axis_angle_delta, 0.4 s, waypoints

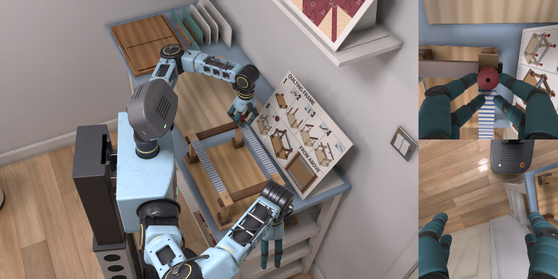R 360 -250 1138, 0 0 -100, 0 100 0, 112, tips 19 -66 131, 19 66 131, -19 66 131, -19 -66 131. L 398 326 1008, 0 0 -100, 95 32 0, 26, tips 19 21 131, 19 -22 131, -19 -12 129, -19 16 130. Base. Camera 123 -807 2259, 8 64 -76, 99 -11 1

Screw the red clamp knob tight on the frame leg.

right position: 0.0 0.0 0.0
left position: -1.4 0.1 0.0; rotation: 0.00 0.00 -1.00 44.0; gripper: 2.3; index: 0.0 0.1 0.0; middle: 0.0 -0.1 0.0; ring: 0.0 0.1 0.0
base: 0.0 0.0 0.0
